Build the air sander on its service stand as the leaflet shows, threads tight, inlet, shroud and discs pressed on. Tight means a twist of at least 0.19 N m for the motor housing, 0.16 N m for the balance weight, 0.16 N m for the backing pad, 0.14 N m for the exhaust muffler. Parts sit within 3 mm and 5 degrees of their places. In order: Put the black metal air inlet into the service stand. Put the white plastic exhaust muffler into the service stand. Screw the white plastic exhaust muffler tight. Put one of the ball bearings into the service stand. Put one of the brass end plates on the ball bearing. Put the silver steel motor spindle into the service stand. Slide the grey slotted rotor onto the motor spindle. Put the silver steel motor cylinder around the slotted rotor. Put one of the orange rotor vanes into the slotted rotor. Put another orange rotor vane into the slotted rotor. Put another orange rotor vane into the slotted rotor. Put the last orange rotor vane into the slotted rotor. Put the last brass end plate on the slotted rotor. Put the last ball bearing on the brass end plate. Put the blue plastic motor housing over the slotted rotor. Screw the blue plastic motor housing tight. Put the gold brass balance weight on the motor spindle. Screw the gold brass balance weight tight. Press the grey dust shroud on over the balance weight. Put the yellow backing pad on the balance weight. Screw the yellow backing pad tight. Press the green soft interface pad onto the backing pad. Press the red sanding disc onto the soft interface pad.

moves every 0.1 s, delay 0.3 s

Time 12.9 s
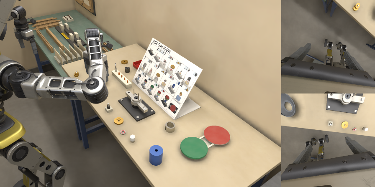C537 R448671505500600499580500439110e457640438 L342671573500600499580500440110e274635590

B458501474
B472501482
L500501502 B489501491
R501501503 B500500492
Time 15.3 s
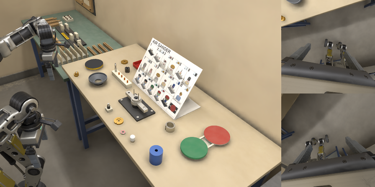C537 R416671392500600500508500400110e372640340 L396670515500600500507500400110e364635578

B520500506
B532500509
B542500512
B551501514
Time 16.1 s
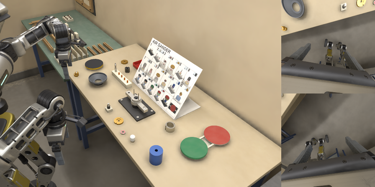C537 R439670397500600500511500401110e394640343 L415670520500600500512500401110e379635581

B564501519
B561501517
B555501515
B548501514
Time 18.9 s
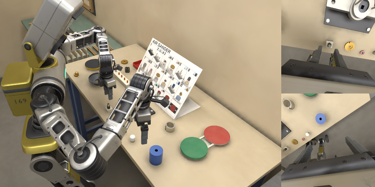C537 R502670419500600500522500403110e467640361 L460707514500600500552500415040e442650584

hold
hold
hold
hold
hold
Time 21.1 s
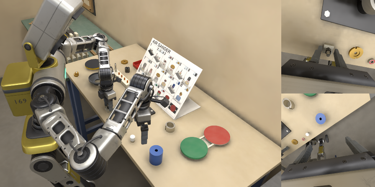C537 R502670419500600500522500403110e467640361 L459723512501600500555500417035e443660582

hold
L500491500
L501482501
L507475506
L514473513
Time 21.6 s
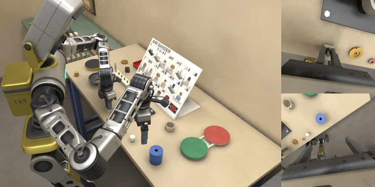C537 R502670419500600500522500403110e467640361 L459723512500600500555500417017e443660582

L524476520e492481510
L531482526e491483509
L535487529e491488508
L535490530e492491507
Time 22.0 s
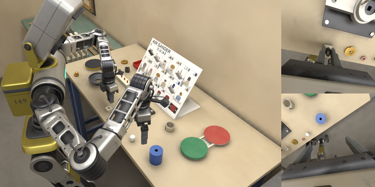C537 R502670419500600500522500403110e467640361 L463712516501600500555500417017e442654584

L533494529
L529497525
L521502518
L513506511
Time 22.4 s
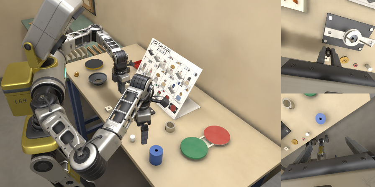C537 R502671419500600500522500403110e467640361 L478707528500600500555500417017e438649588

L505505505
L501502501
hold
hold
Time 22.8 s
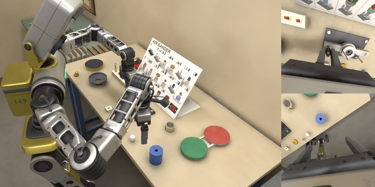C537 R502670419500600500522500403110e467640361 L486708535500600500555500417017e437648588

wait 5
L500505500
L500511500500501500500
L500513500
L500512500
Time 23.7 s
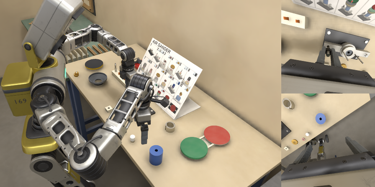C537 R502670419500600500522500403110e467640361 L486708535501600500555500417017e437649588

L500513500
L500513500
L500510500
L500510500
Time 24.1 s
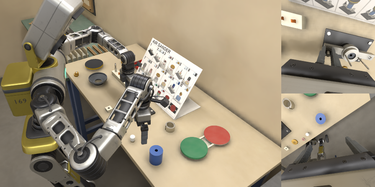C537 R502670419500600500522500403110e467640361 L486714535500600500554500416017e437651588

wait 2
L500506500
L500503500
L500500500
L500497500
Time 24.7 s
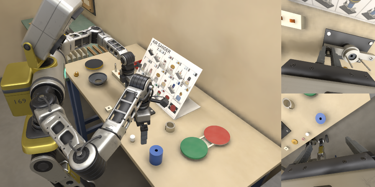C537 R502670418500600500522500403110e467640361 L486714535501600500554500416017e437652588

L500496500
hold
hold
L500500500
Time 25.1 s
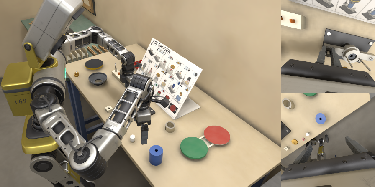C537 R502671419500600500522500403110e467640361 L486714535501600500554500416017e437652588

hold
hold
hold
L499500500500500500517
hold
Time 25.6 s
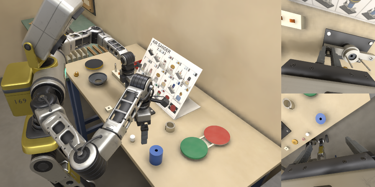C537 R502670419500600500522500403110e467640361 L486714535501600500554500416017e437652588

hold
L500500500
hold
hold
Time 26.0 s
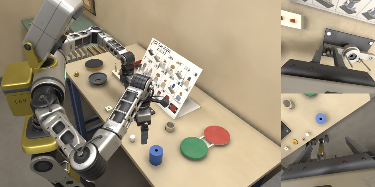C537 R502670419500600500522500403110e467640361 L486714535501600500554500416034e437652588

R508504500 L500488500500500500516
R517508501 L500475499
R529513501 L501463497
R538517501 L501458493
R544520501 L502462481
R547521501 L503472468
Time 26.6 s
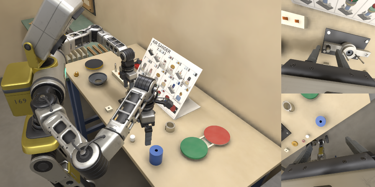C537 R507673419500600500522500403110e468640362 L486707535501600500554500416050e437650588

R548522502 L504489456e531493474
R547522502 L505503450e533498468
R544520501 L505512448e532503464
R539517501 L505516448e529506463
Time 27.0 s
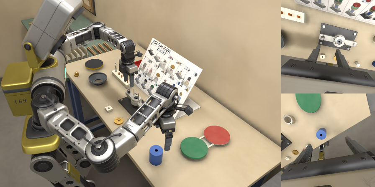C537 R526681419499600500522500403110e476643369 L487693525501600500554500416050e443644584

R528512501e512499519 L505518448
R519507501 L505518449
R510503500 L504518449
R503502500500500499500 L504518449
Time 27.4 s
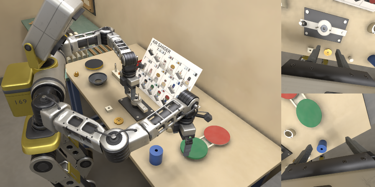C537 R544689420499600500522500403110e484646380 L489698502500600501554500416050e456644569

L505517449
L505517449499500500500
L505516453
L504515458
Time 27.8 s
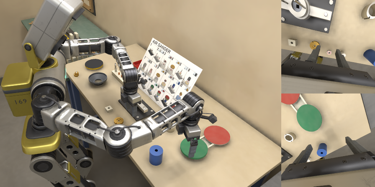C537 R547691420500600500522500403110e486645384 L491706480500600501555500416050e466648550

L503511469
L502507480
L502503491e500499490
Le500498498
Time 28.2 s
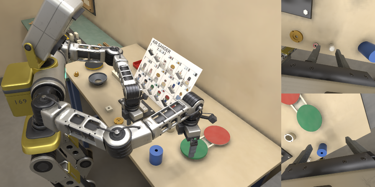C537 R547691420500600500522500403110e486645383 L493713459500600500555500416050e469654527

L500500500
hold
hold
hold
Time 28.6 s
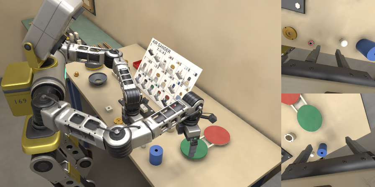C537 R547691420500600500522500403110e486645383 L493714457500600500555500416050e469654524

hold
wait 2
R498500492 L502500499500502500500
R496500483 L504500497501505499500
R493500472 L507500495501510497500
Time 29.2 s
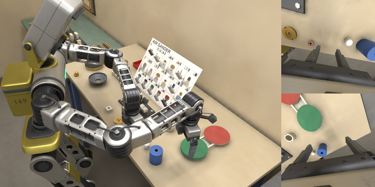C537 R547691420500600500522500403110e486645383 L493714457500600500555500416050e469654525

R491500465 L509500494501513496500
R490500459 L511500493501515496500
R490500456 L513500492501517495500
R490500458 L514500492501518495500
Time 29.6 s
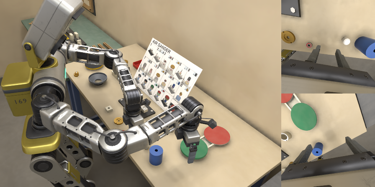C537 R545691411500600500522500403110e483645379 L496714456503600501545499411050e469653523

R491500465 L513500491500518495500
R494500475 L513500491500517495500
R496500484 L513499491501517495500
R498500492 L513499491501517495500e499495492
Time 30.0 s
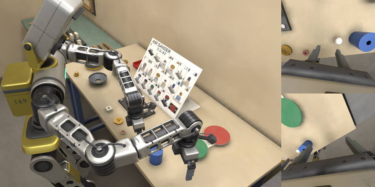C537 R540691392500600500523500403110e473645367 L502714452511599500518498402050e468652518

L512500492501517495500e500495491
L510500493501515496500
L509500494500511497500
L506500496500507498500
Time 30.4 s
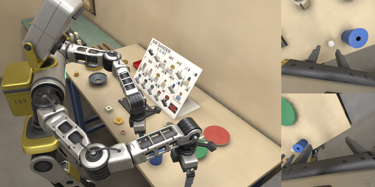C537 R539690387500600500522500403110e471645365 L507714448517599498496499400050e468651515

R500500500 L503500497500504499500
hold
hold
hold
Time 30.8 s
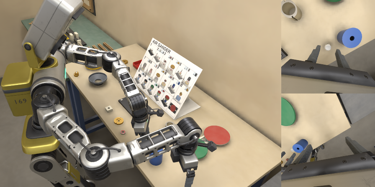C537 R539691387500600500522500403110e471645365 L510714446520598496480500402050e468651513

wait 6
L500507501
L500514501500501500500
L500520501
L500521500
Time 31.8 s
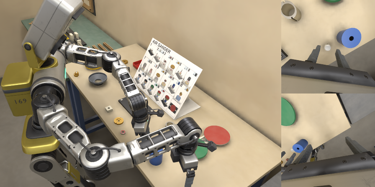C537 R539690387500600500522500403110e471645365 L510715446520598496480500402050e468652513

L500518499
L500514500
L500508500
hold
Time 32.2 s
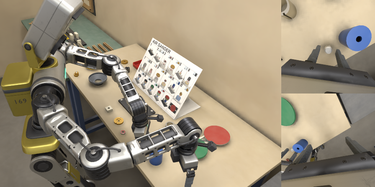C537 R539691387500600500522500403110e471645365 L510722446520598496479500402050e467655512

hold
hold
L500500500500500500460
L500500500500500500460
L500500500500500500460
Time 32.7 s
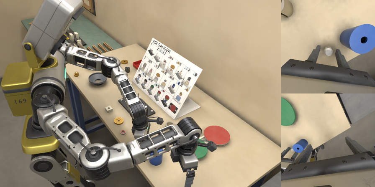C537 R539691387500600500522500403110e471645365 L510725446520598496479500402050e466657511

L500500500500500500476
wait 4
L500493502500497500500
L500486507500494500500
L499481523500491500500e507486523
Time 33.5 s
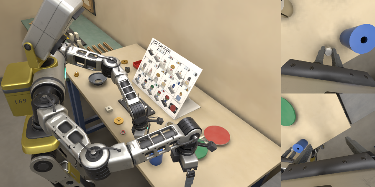C537 R539691387500600500522500403110e471645365 L510725446520598496479500402023e466657511

L498480538500488500500e507485539
L498480548500489500500e505485547
L498482551500490500500e501486550
L498483553500489501500
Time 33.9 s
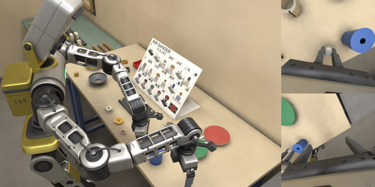C537 R539691387500600500522500403110e471645365 L510720450521598497487500401023e468654516

L497484553500488501500
L497484554501489501500
L498486553501490501500
L498489550500489500500e486491540
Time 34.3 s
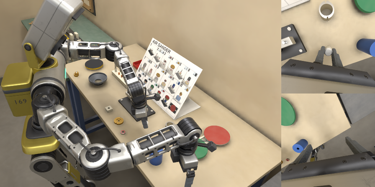C537 R539691387500600500522500403110e472646365 L509712472521598500504499400023e469648537

L498494545500488500500e486492534
L498499530501490500500
L499503514501492501500
L500503504
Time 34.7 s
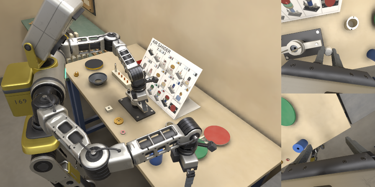C537 R539690387500600500522500403110e471645365 L508706494521598504520499402023e464645556

hold
hold
hold
hold
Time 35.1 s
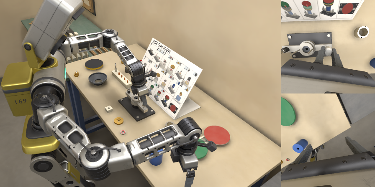C537 R539691387500600500522500403110e471645365 L507706502519598507531500405023e461644561

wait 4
L500505500
L501509500
L501510500
L500509500
L500505500499499499500
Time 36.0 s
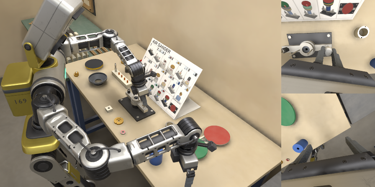C537 R539691387500600500522500403110e471645365 L507707502519598507531500405023e461645561

hold
L500501500
hold
L500501500500500500513
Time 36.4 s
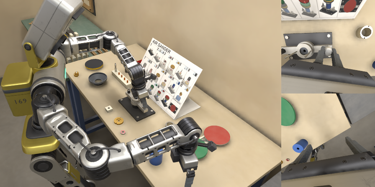C537 R539690387500600500522500403110e471645365 L508710502520598506532500405023e461647561

hold
hold
hold
hold
hold
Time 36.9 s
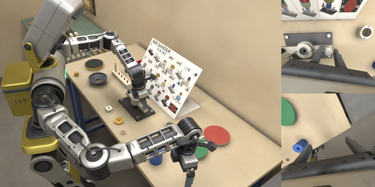C537 R539691387500600500522500403110e471645365 L508710502519598507532500405036e461647561

L500499500499500503500
L500499500498501507500
L500499499496501510500
L499499499496500511500
L499499500497500510500
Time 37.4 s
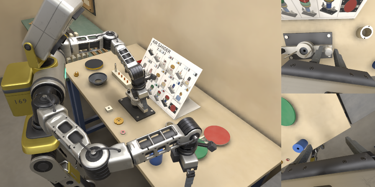C537 R539691387500600500522500403110e471645365 L508710502518598506532500405036e461647561

L499500500497500507500
L500500500
L500500500500500501500
hold
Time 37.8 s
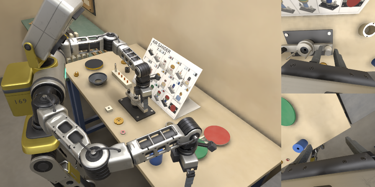C537 R539691387500600500522500403110e471645365 L507710502502600500531500405036e462648559

hold
L500500501500500500464
hold
L500500500
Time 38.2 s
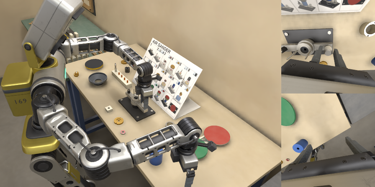C537 R539691387500600500522500403110e471645365 L507710502500600500531500405036e462649558

hold
L500500500500504500500
L500500500500523500500
L500500500500544500500e501496499
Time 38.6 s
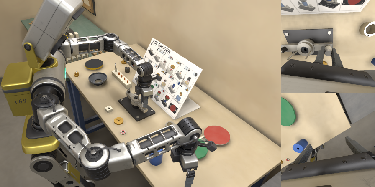C537 R539691387500600500522500403110e471645365 L507710502500600500531500405023e462649559

L500500500500554500500
L500500500500556500500
L500500500500556500500
L500500500500556500500e500497500
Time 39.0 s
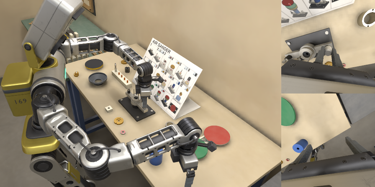C537 R539691387500600500522500403110e471646365 L507710502500600500488500401023e462648558

L500500500500556500500
L500500500500556500500
L500500500499556500500
L500500500499556500500e500499500
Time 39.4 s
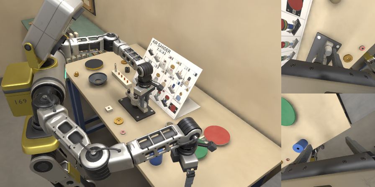C537 R539690387500600500522500403110e472646365 L507710502500600500425500434023e462648558

L500500500499556500500
L500500500499556500500
L500500500499556500500e499498502
L500500500499556500500
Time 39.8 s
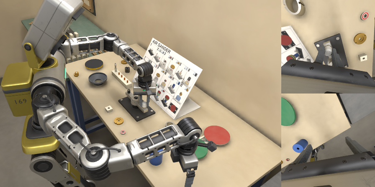C537 R539690387500600500522500403110e471645365 L507710502500600500401500511023e462648558

L500500500499556500500
L500500500499556500500
L500500500499556500500e499498502
L500500500499556500500
